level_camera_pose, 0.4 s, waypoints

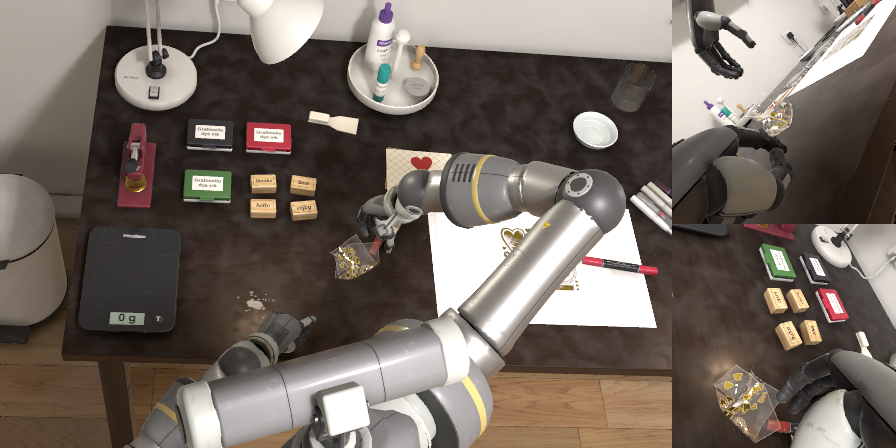R 256 1460 969, 16 97 -21, -58 26 78, 46, tips 12 10 105, 18 69 105, 3 69 105, -11 69 102, -23 71 92. L 119 1586 823, 21 93 31, -51 38 -78, 0, tips 27 -65 80, 25 -92 102, 5 -33 54, -8 -32 50, -18 -32 46. Camera 2360, 10 82 56, 99 -12 0
R564865492516597479442526578046t500500500i500500500m500500500r500500500l500500500 L530897456521593531449538422000t500500500i500500500m500500500r500500500l500500500

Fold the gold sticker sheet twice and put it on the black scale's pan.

R559871505517595472450532580046 Lm499500500l500501501
